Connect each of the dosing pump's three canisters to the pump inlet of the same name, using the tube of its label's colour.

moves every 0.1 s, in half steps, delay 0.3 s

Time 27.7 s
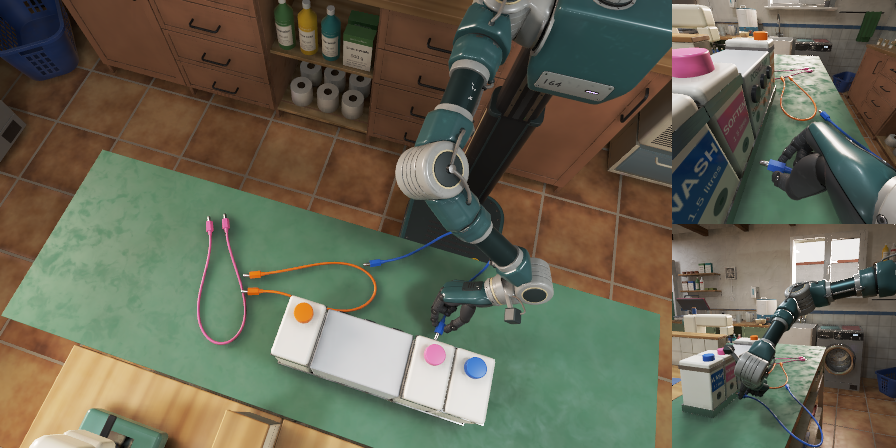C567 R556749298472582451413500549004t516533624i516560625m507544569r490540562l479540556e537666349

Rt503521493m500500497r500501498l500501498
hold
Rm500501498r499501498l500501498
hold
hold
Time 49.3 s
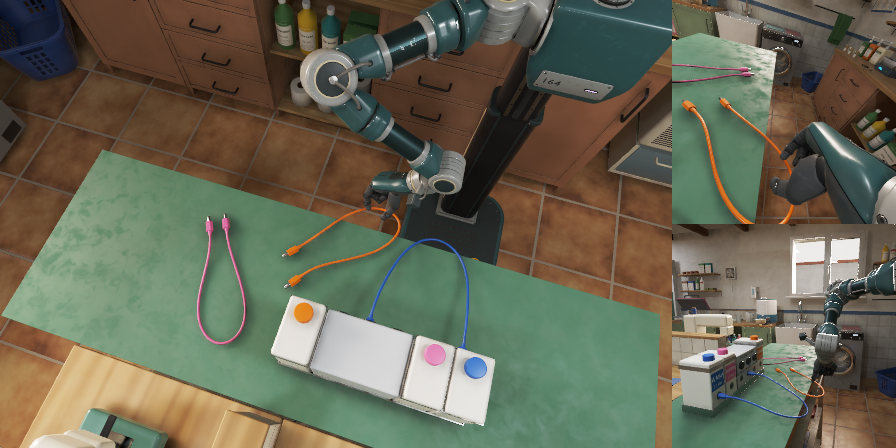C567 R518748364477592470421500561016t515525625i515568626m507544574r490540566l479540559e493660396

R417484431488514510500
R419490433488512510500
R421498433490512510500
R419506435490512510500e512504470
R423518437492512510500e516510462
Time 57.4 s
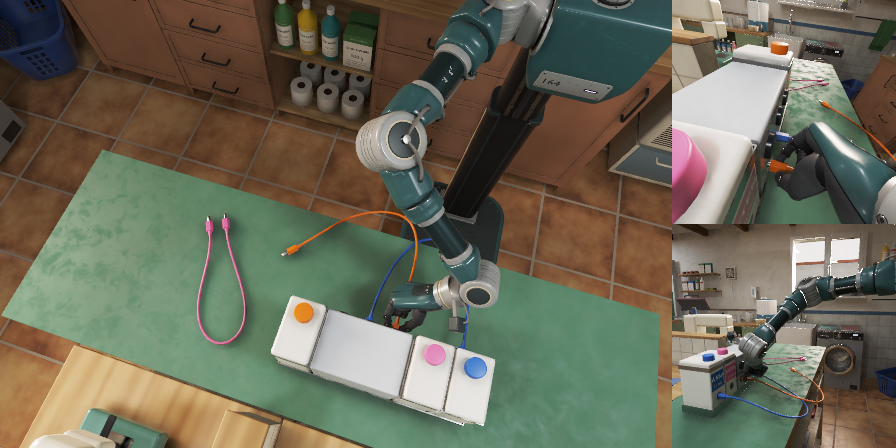C567 R529746294478587457411499545002t510535623i516561626m507545562r490543556l478542551e522662357

R506496482t516536481
R500494484
R498494488t516532483
R496498492498500500500
R498500496498494500500
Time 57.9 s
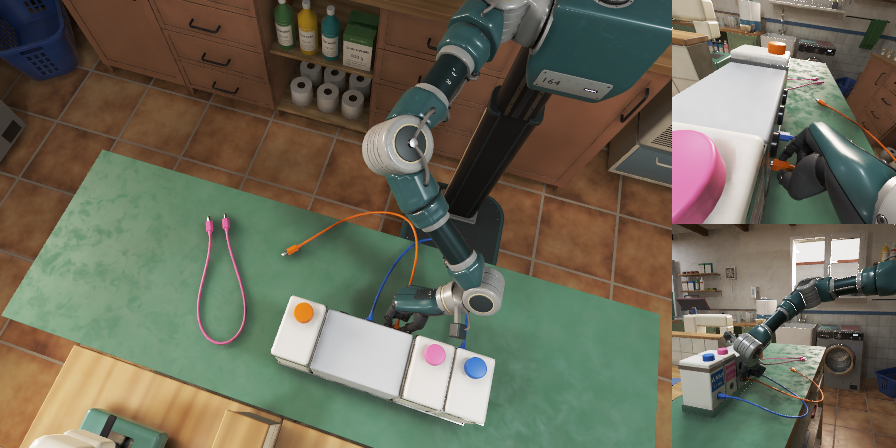C567 R530746293476587458412499548001t510539622i515564626m507545562r490543556l478542551e523663356

R500500504498484500500t516532482i510457475
R500500510498478500500
R498500516500476500500
R500500518500480500500t514534482i510459477
R500500514500488500500
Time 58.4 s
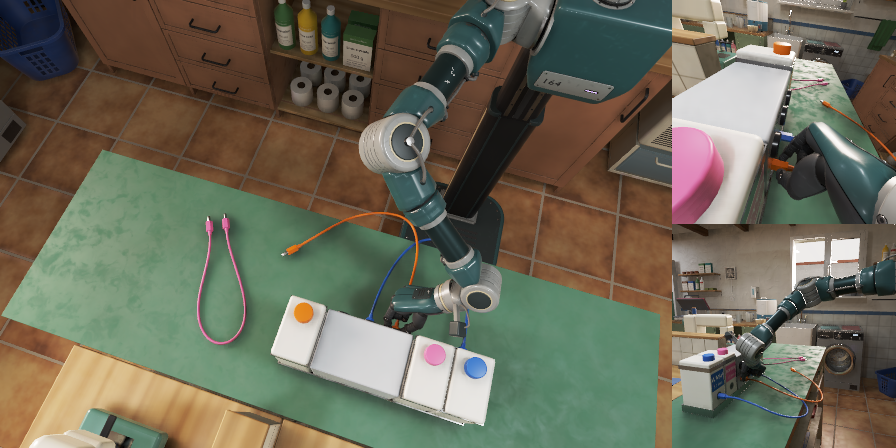C567 R529746293479587456409500542001t512538623i515563626m507545562r490543556l478542551e522662357

R502498510
hold
R502498506
Rt505528487i506470485
Rt502510497i502489497
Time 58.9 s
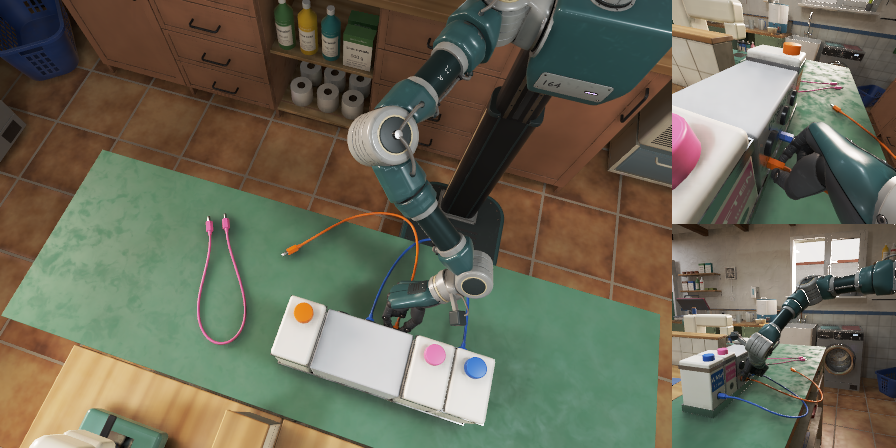C567 R529746295485587453405500530002t519535624i515561625m507545562r490543556l478542551e517660361

Rt500500499i500501500
Rt500499500i499502500
Rt500499500i499502500
Rt500499500i500502500
Rt499494500i500505500m500500502r500499501l500499501
Rt497492500i500505500r500499502
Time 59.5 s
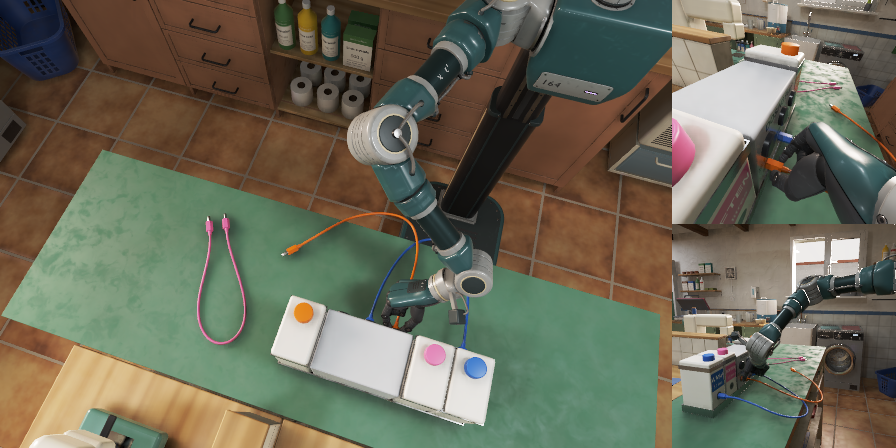C567 R529746296485587453405500531007t519532624i515563626m507545562r490543556l478542551e517660361

Rt497494500m500499505r500498506l501498505
Rt497498500m500498508r500499504l500499504
R502494502m499498508r500499506l501499506
R504472508m499499504r500499505
R502448520500504500500m500500502r500499503l501499503
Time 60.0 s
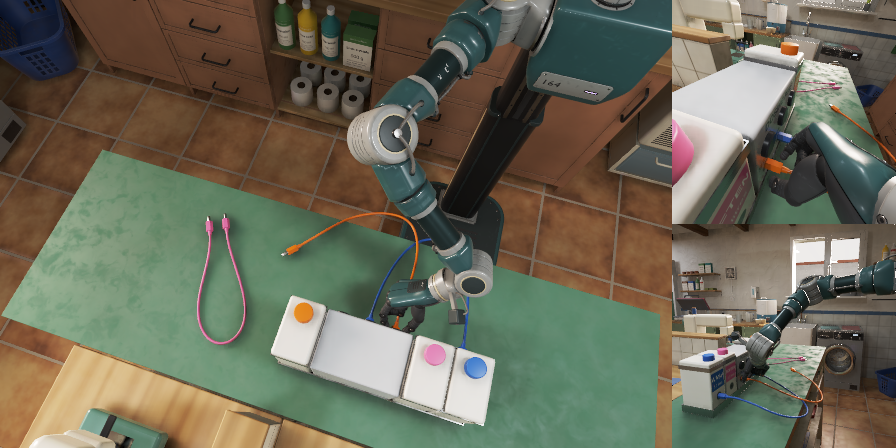C567 R529746296485587454405500531016t516525624i515568626m507544568r490541561l478540555e517660361

R485442542498512500500m500501502r500500502
R461454560498520502500l500500501
R439474573498526502500l500500501
R425488577498530502500e455486553
R417498575498532502500
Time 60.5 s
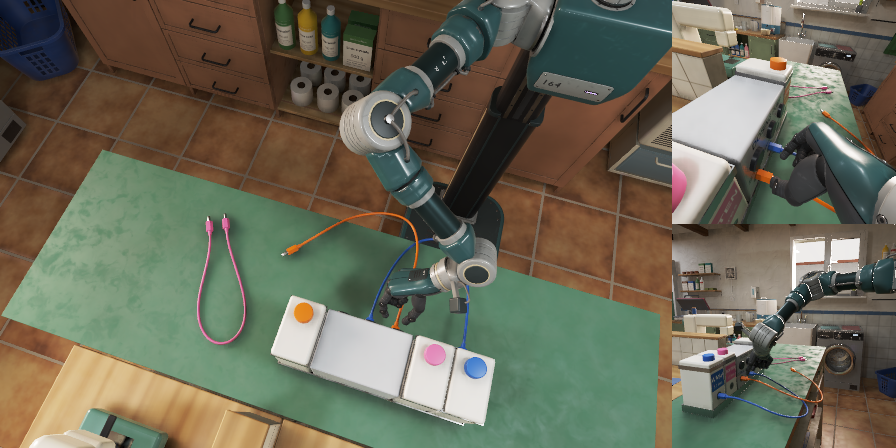C567 R527737301482587454407500536016t515525624i515569626m506543573r490540565l479539559e513655364

R415502573498532502500
R415506573498534502500
R415506573498534502500
R413506573498534502500
R413508573498532502500
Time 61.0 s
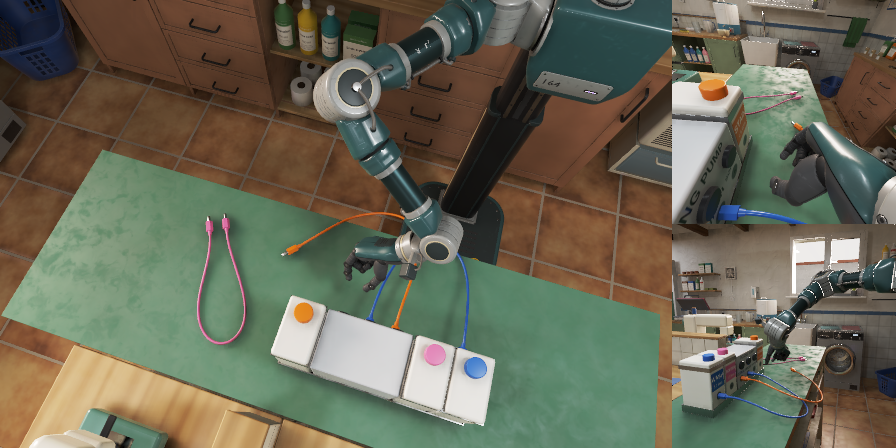C567 R504736322468586459421500562016t515525624i515569626m506544574r490540566l479539560e500652381

R415512573498532504500
R419518573498532504500
R429534565500528502500e488512534
R441550553500524502500e494526522
R466560530500516502500e502538502
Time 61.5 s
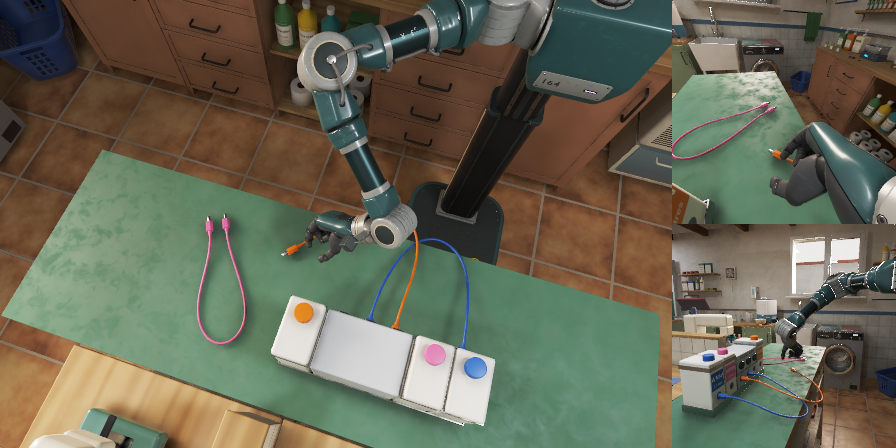C567 R481739341456584468442500581016t515525624i515569626m506544574r490540566l479539560e493654396

R490560514500510502500e506542494
R504536502e506524490
hold
R502498502
hold
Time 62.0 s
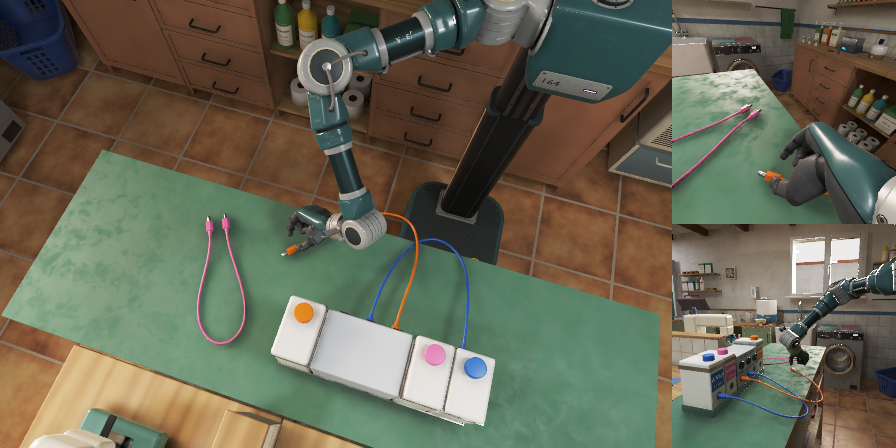C567 R472752348452584475453500588016t515525624i515569626m506544574r490540566l479539560e493660398

hold
hold
R502512494498498500500
R500526490498496500500
R500534494500496500500
R502534500
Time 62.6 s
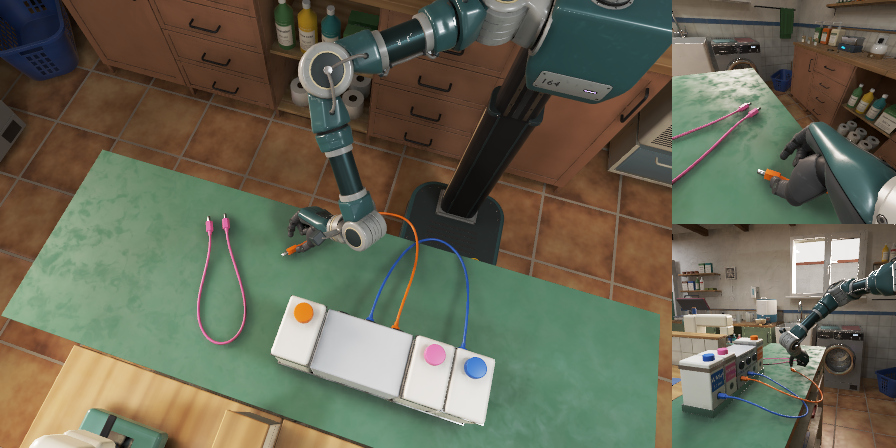C567 R472752348451584475453500588016t515525624i515569626m506544574r490540566l479539560e493662397

R502526504
R504516502
hold
R502504502
Rt499500500
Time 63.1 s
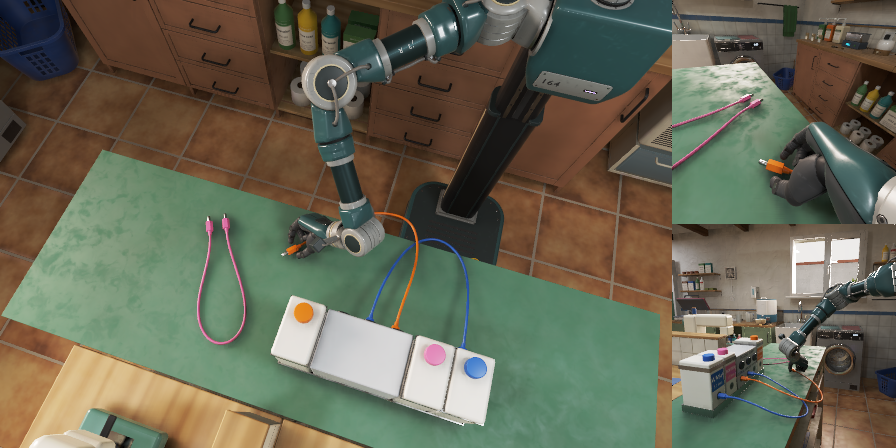C567 R472760347452584473451500587016t515525624i515569626m506544574r490540566l479539560e495665394

hold
Rt498500500
Rt499504500i499495500
hold
Ri500494500
Rt499504500i500493499
Ri500492499
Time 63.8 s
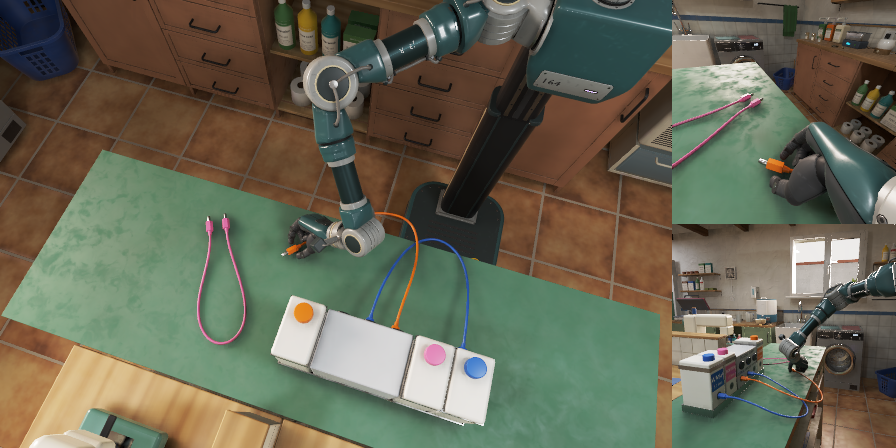C567 R472760347452583473451500587014t516527624i515568626m506544574r490540566l479539560e495666394

Rt499504500i500492499
R502498500t499504500i500496500
R502486500t500513496i502486495m500500499r500500499l500500499
R502472498t503528488i506472486m500500497r500500497l500500497
R504462494t504533484i507467482l501500497
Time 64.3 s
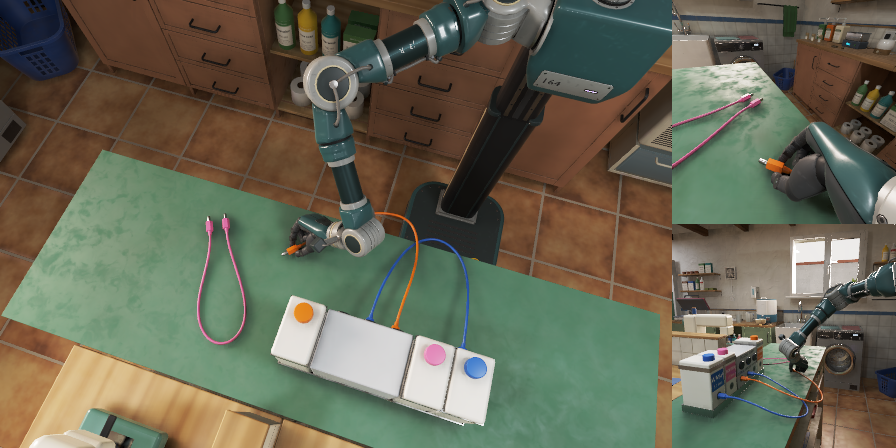C567 R472760347452584473451500587006t516531625i515562626m506544574r490540566l479539560e495666394

R508458486t503526489i505475489m500500497r500500497
R510452478t502518493i503483493m500500497r500500497l501501497
R510458476t502517494i503484494m500500497
Rm500500497r500500497l500500498
Rm500500497r500501497l500500498
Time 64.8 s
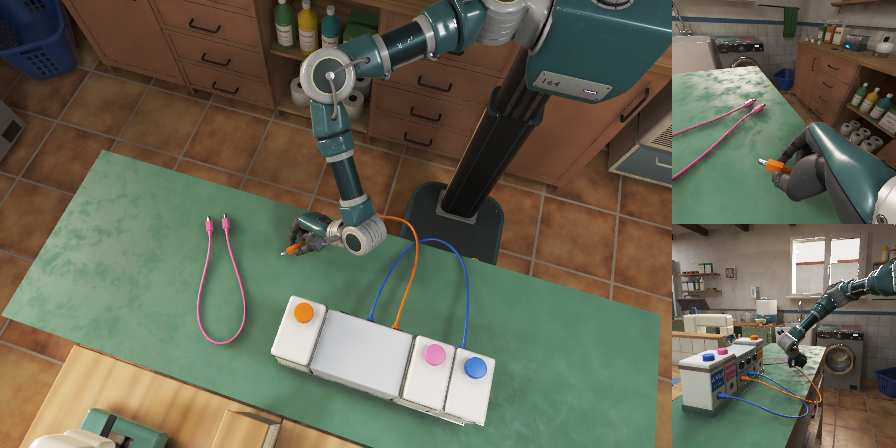C567 R473753345452584473451500587004t515533624i516559625m506544571r490540562l479539557e494663396

hold
R502498502m500500497r500501497l500501498
hold
Rt503518494m500500497r500501498
Rm500501498l500501499
hold
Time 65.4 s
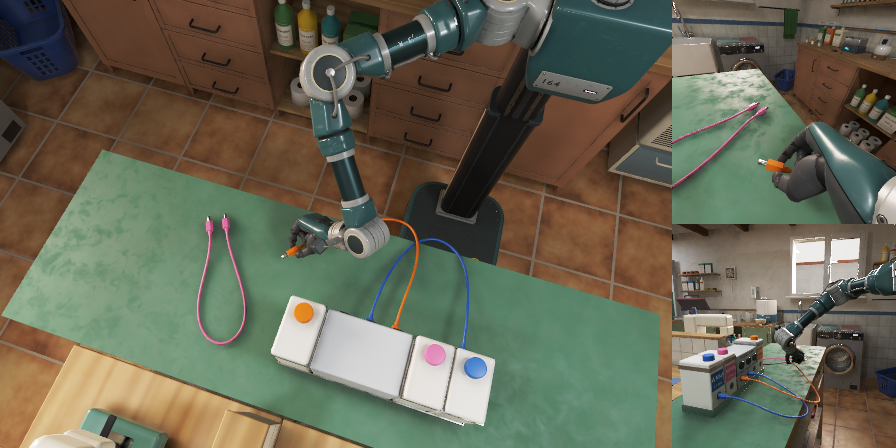C567 R473749342452584473451500587004t515532624i516559625m506544565r490541557l479540552e494661395

R508498496500492500500
R520494484500478498500
R532490472502462498500
R540488466502452498500
R540488464502446498500e496480506
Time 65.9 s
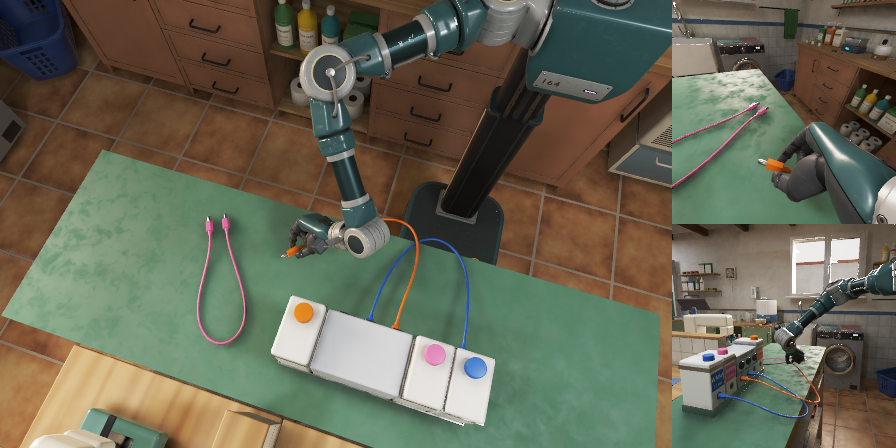C567 R474749341453584472448500585005t516532624i516559625m506545563r490542556l478542551e494660395

R538488464502444496500
R536490460504444498500
R533492458504448498500t503519493i503482493r499501500
R525496454502456498500t502518494i502484494
R511500456502472500500t502519493i502482493
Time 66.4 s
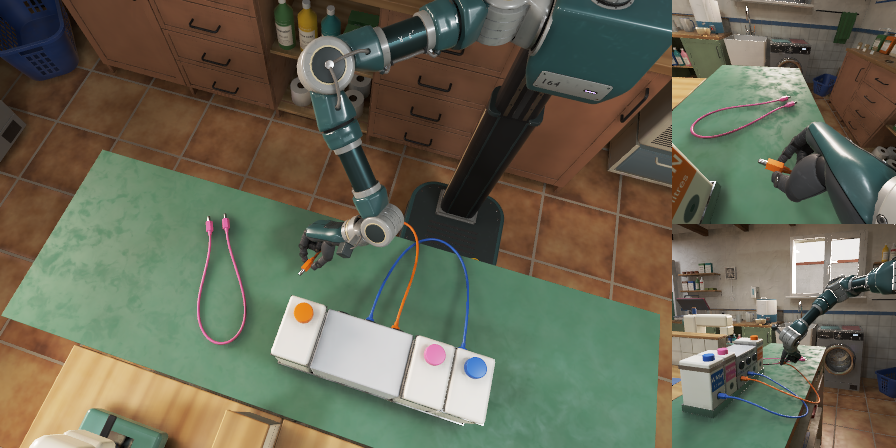C567 R482746332469585458419500559005t516532624i516559625m506545563r490542556l478542551e493657396

R502504462500486500500t502518494i502484494
R500502478
hold
hold
hold
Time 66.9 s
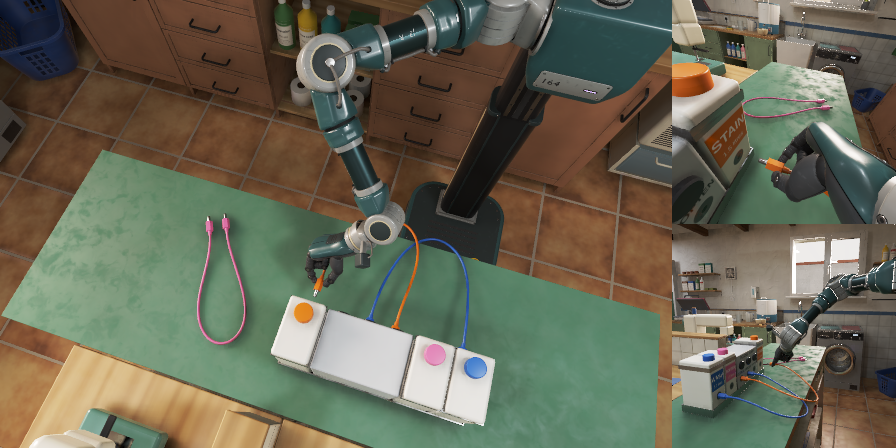C567 R487746321484587453405500531005t516532624i516559625m506545563r490543556l478542551e493655395

hold
hold
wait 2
R500500488
R500502474
R498502468
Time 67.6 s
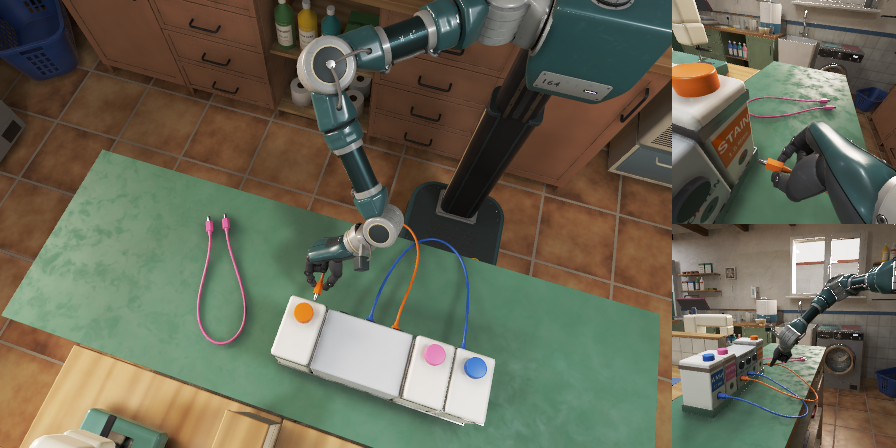C567 R487746320485587452405500531005t516532624i517560625m506545563r490543556l478542551e493656395

R498500474
R496498482
R498498488
R498498488500504502500
R500498488500506500500
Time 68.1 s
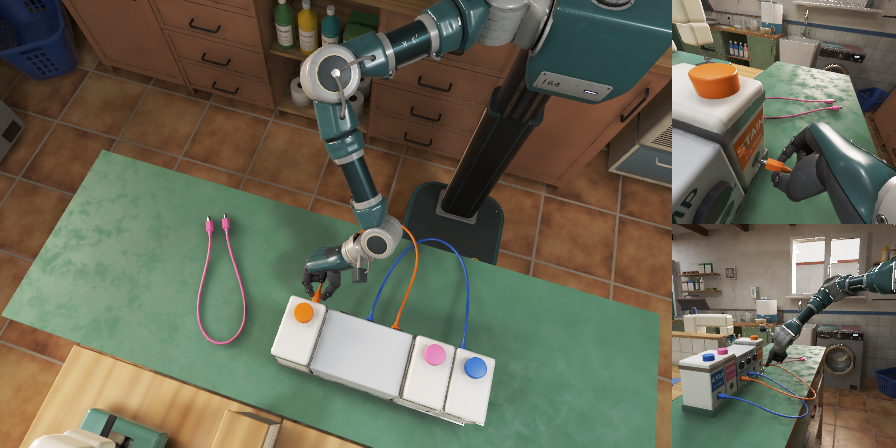C567 R486747314485587452405500531005t516532624i517560625m506545563r490543556l478542551e495656391

R502496484500512500500
R504496482500514500500t505522492i503480491
R504496480500518502500t506526490i504476489
R504496480498518500500t506529487i503472486
R504498478498514500500t507532485i505468484
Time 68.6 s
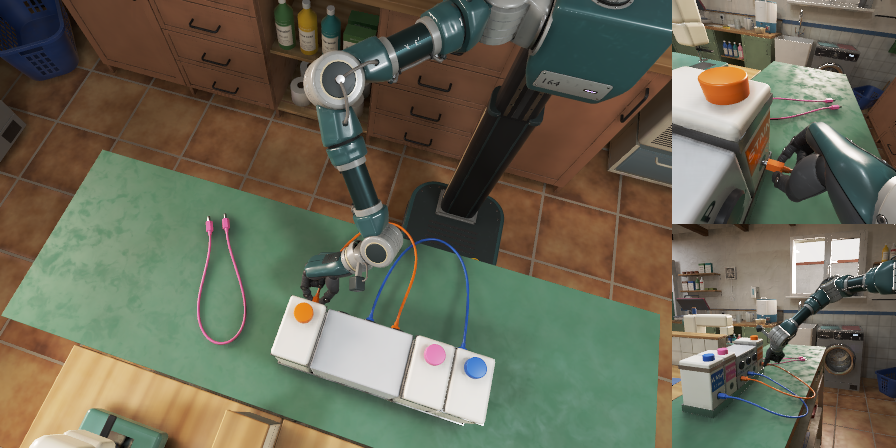C567 R485747311482587454407500537005t515533624i517560625m506545563r490543556l478542551e497657387

R504500480498508500500t510535482i508465481
R504498480t511535481i508463479
R504494480
R502492480498500500500t511534482
R500490486
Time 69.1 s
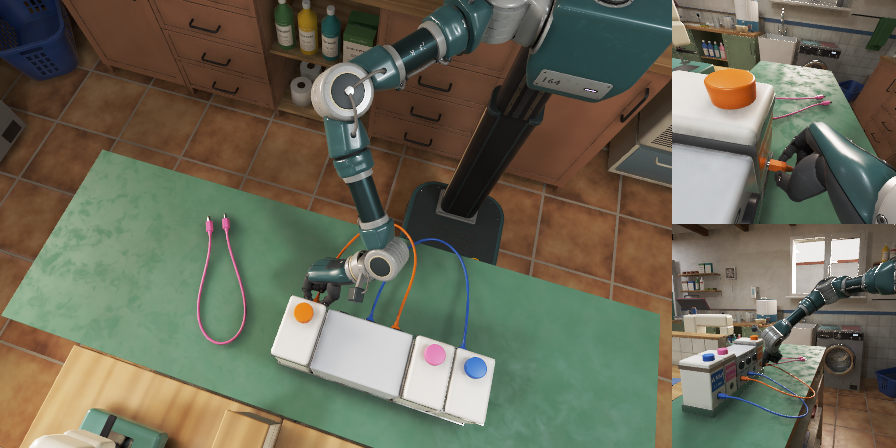C567 R485747309476587456412500547003t512535623i515561625m506545563r490543556l478542551e500659382

R498492488
R498496490t512533483i509461478
R500498496498488500500
R500498502498478500500e486488522
R498498508498474500500
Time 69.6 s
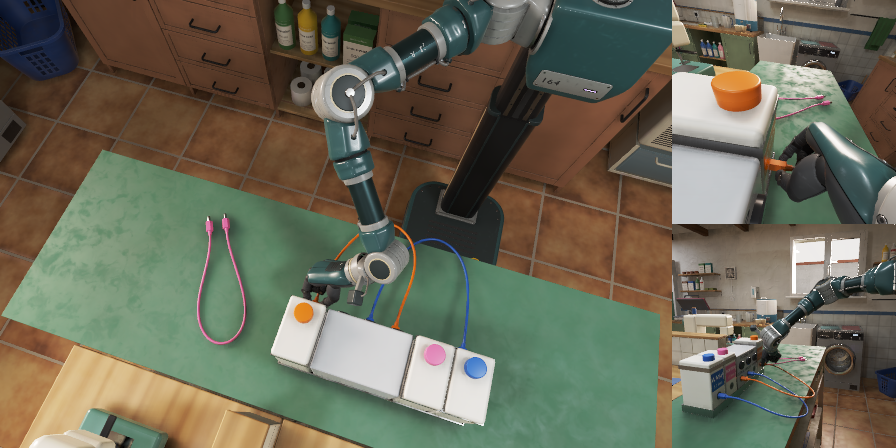C567 R485747308476587457412500548002t512536622i515562625m507545563r490543556l478542551e500659381

R500498512498476500500
R502498512498484500500
R502498508
hold
hold
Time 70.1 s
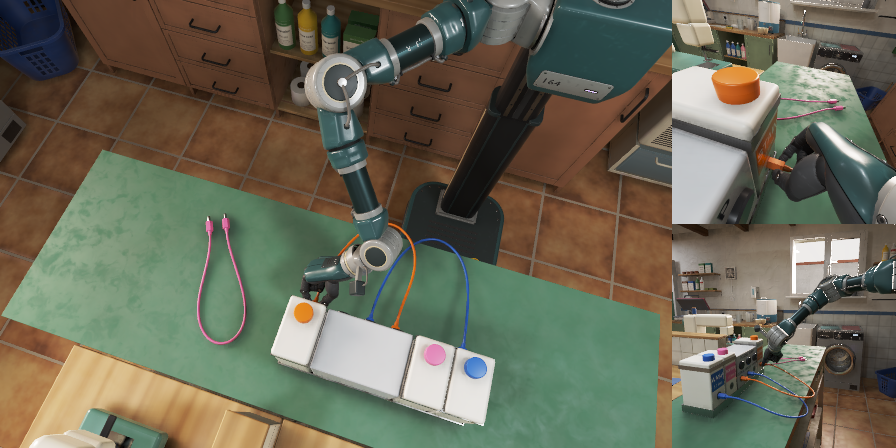C567 R485747309484587453405500532003t517535623i515561625m507545563r490543556l478542551e497657386

Rt503518493i504479492
Rt499500500i500500501
R502496506t500499500i500501500
Ri499502499
R502498504t500499499i499502499
Rt500499499i499503499
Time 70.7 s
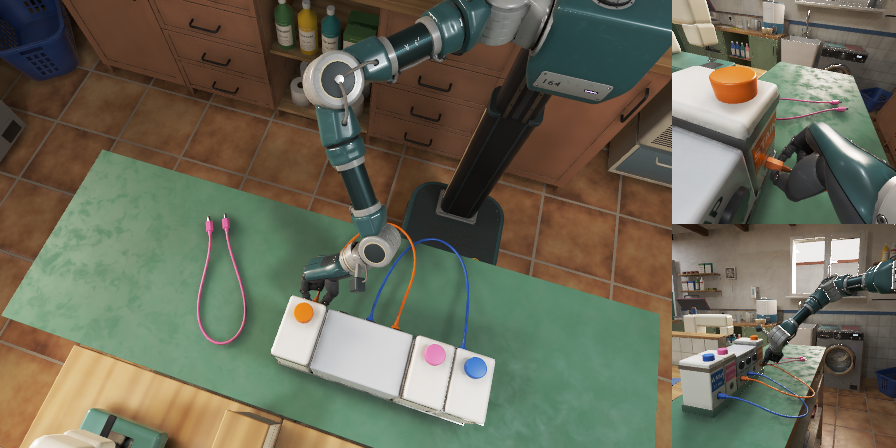C567 R485747310485586452405501531006t518532624i516562626m506545563r490543556l478542551e496656388

Rt498494500i499505500m500498503r500498503l500499503
Rt497493501m500499503r501497504
Rt497495501m500499507r500498506l501498506
Rm500501505
R504484504t499500500m500500503r500500502l500500503
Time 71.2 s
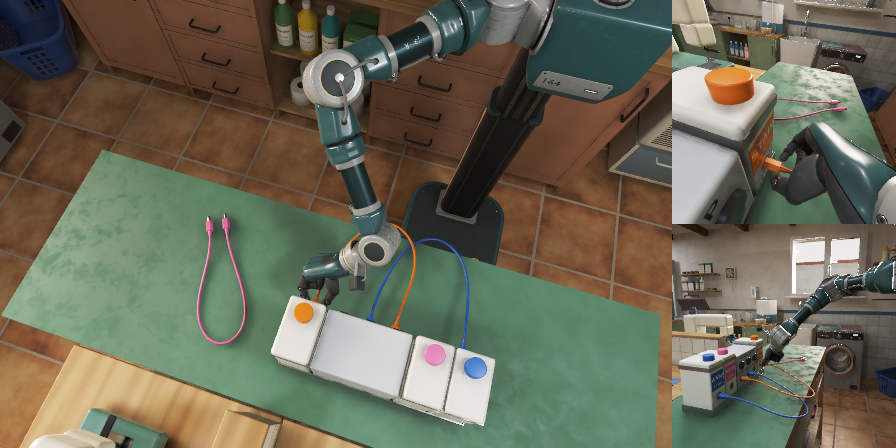C567 R485747311485587452405501531014t517527624i515567625m507544565r490541559l478541553e496656388

R506460510500502502500m500500502r500500502l500500502
R508446524500514502500m500500502r500500502
R508448540500530500500r500500502
R503462556498548500500m500500502r500500502l501500501
R495478572498560500500m500500502
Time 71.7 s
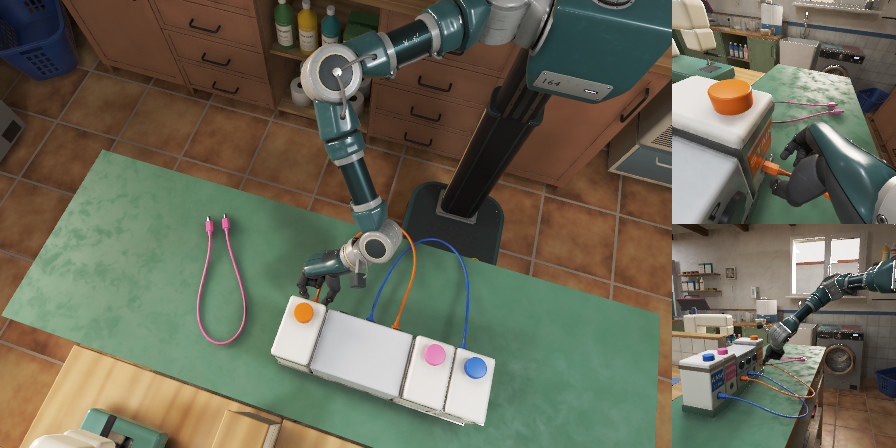C567 R485741313483586453406500534016t515525624i515568625m507544571r490540564l478539558e495654390

R491492582500568502500e500506500
R491496584500570502500m499500502e500504500
R493498582500572502500
R493502580500572502500
R491504578500572502500
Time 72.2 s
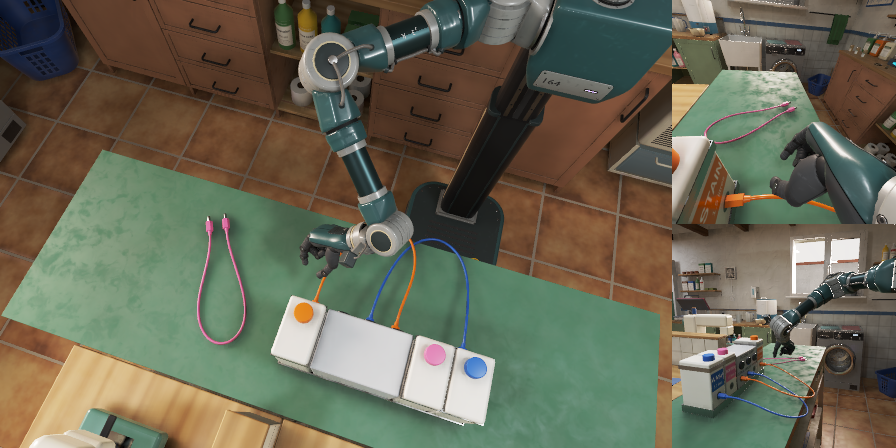C567 R483735331461586466434500575016t515525624i515568625m506544573r490540566l479539559e494653392

R489502576500572502500
R487502574500572502500
R487502572500570502500
R489502570500570500500
R491500568500570500500
